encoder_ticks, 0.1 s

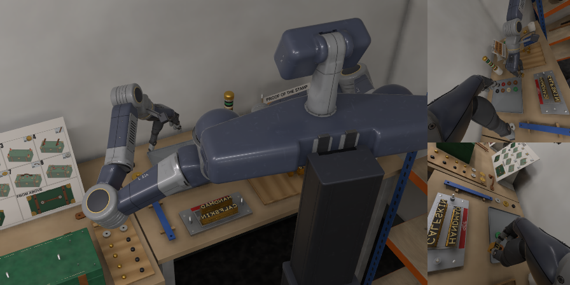R joints 9 76 -115 77 79 -27 3, 452 102 900, 0 -1 -100, 32 95 -1, 3, tips 15 35 124, 16 60 125, 6 44 65, -10 41 57, -21 40 52. L joints 85 69 -71 107 95 -83 -33, 404 302 1105, -1 0 -100, -63 78 0, 96, tips 15 12 123, 21 -106 124, 4 -106 125, -13 -107 122, -28 -104 102. Torso joints 685. Base. Camera -804 438 2147, 73 -17 -66, -23 -97 0
2151,2912,744,2920,2945,1746,2080,3,15,35,124,16,60,125,6,44,65,-10,41,57,-21,40,52,3020,2831,1238,3271,3127,1108,1672,96,15,12,123,21,-106,124,4,-106,125,-13,-107,122,-28,-104,102,685,0,0,2048

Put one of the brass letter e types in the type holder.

2114,2864,798,2946,2673,1659,2406,0,16,48,119,18,47,121,6,45,63,-11,42,56,-21,40,52,3020,2832,1239,3271,3129,1108,1673,96,15,12,123,21,-106,124,4,-106,125,-13,-107,122,-28,-104,102,684,0,0,2048
